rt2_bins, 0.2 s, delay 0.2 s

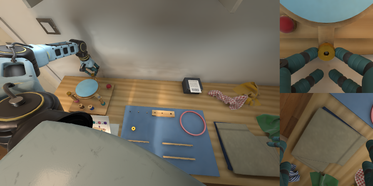R 378 -440 282, 0 0 -100, 50 87 0, 112, tips 19 -66 131, 19 66 131, -19 66 131, -19 -66 131. L 431 598 145, 6 3 -100, -37 93 0, 20, tips 19 18 130, 19 -18 130, -19 -12 128, -19 11 128. Base. Head 29 57. Camera 114 33 719, 47 26 -84, 48 -88 0

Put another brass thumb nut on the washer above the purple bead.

0 128 128 128 128 128 128 0 128 128 128 128 128 128 128 128 128 128 128 128 127 125 128 128 128 88 242 128 128 128 128 128 128 128 128 128 128 128 128 128 128 128 128 128
